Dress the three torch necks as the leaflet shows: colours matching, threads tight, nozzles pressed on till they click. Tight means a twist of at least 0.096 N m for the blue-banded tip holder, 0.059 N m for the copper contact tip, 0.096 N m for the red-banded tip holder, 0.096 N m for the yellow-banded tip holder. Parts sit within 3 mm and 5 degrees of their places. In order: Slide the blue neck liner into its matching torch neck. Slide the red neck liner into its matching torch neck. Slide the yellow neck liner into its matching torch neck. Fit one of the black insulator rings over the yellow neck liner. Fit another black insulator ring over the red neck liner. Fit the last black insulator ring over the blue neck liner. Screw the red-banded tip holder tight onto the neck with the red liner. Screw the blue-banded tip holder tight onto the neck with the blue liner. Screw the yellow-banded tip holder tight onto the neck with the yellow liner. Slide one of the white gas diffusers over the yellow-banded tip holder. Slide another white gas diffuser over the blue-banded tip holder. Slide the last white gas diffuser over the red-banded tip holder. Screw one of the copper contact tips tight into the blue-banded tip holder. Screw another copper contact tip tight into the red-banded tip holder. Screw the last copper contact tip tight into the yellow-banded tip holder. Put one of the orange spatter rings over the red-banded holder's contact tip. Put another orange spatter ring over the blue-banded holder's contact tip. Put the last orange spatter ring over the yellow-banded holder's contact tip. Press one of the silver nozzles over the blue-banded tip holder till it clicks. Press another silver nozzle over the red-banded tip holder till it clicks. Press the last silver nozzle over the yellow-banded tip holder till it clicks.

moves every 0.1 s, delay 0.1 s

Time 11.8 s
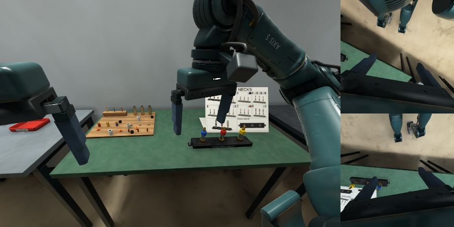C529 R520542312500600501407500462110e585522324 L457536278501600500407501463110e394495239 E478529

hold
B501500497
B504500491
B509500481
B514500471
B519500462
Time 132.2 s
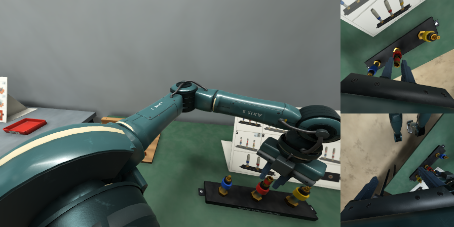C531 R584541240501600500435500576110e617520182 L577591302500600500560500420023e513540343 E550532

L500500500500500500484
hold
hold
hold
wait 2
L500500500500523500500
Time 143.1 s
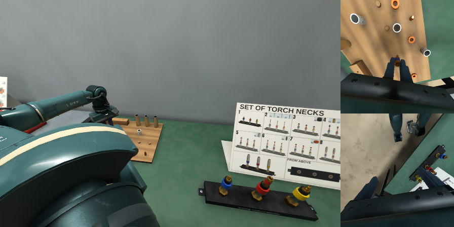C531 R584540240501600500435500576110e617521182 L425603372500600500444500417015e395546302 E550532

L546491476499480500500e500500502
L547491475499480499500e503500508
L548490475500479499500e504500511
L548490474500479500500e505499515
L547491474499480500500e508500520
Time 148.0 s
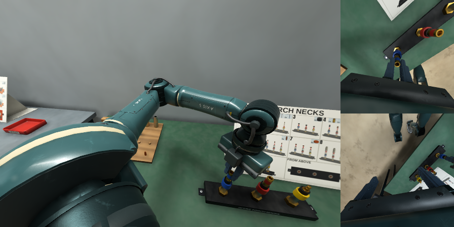C531 R584540240501600500435500576110e617521183 L550590307500600500539500408015e491541353 E550532

L500502499500557501500
L500502499500557501500
L500502499500557500500
L500502499500557501500
L500502499500557501500
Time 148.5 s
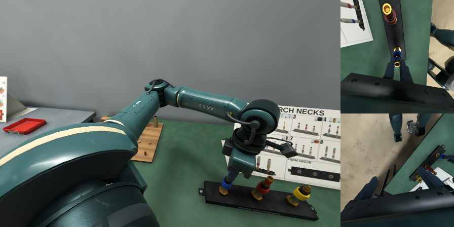C531 R584540240501600500435500576110e617521182 L550590307500600500441500419015e491542353 E550532

L500502499500557501500e499500501
L500502499500556500500
L500502499500557501500
L500502499500557501500
L500502499500557501500
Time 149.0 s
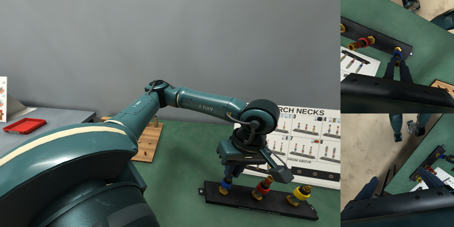C531 R584540240501600500435500576110e617521183 L550589307500600500400500508015e491543353 E550532

L500502499500557501500
L499502499500557501500
L499502500500557501500e500501500
L500502500500557501500
L500502500500557501500
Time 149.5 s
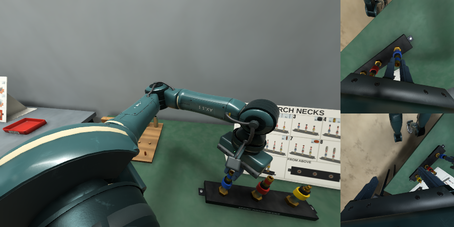C531 R584540240501600500435500576110e617521183 L550590307501600500455500589015e491545353 E550532

L500502500501556501500
L500502500501553501500
L500499500501534501500
L500497500500514500500
L500497500500502500500
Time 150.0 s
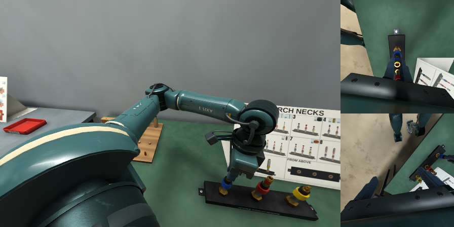C531 R584540240501600500435500576110e617521182 L550590307500600500542500591015e491546353 E550532

hold
hold
L500497500500500500515
L500497500500500500508
hold
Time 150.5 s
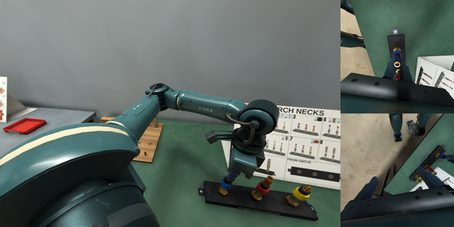C531 R584540240501600500435500576110e617521182 L550590307500600500544500590019e491546353 E550532

hold
L500501500500488500500
L500501500500466500500e501497500
L500502500500450500500
L500502500500444500500
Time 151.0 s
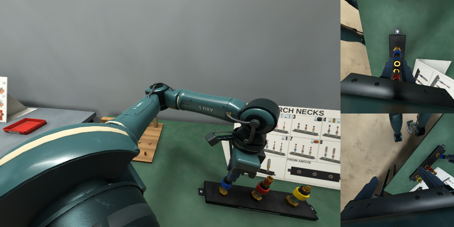C531 R584540240501600500435500576110e617521182 L550589307500600500514500599023e491545353 E550532

L500502500500443500500
L500501500500443500500e499497500
L500501500500443499500
L500501500500444499500
L499502499500443500500
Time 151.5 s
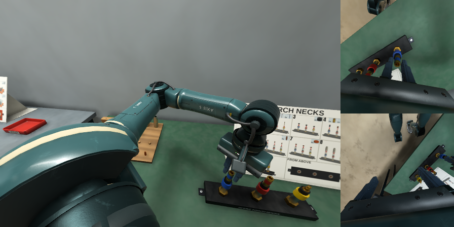C531 R584540240501600500435500576110e617521182 L550590307500600500430500571023e491544353 E550532

L500501500500444500500e500496500
L500500500500444500500
L500500500500444499500
L500500500500443499500
L500500500500443499500
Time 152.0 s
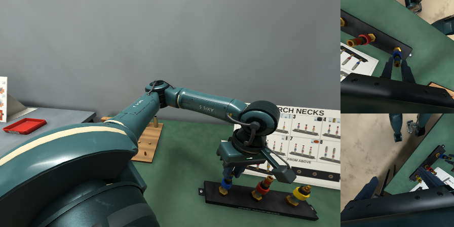C531 R584540240501600500435500576110e617521183 L550590307500600500403500478023e491543353 E550532

L500500500500443500500e500496500
L500500500500444500500
L500500500500443499500
L500500500500443499500
L500500500499444500500
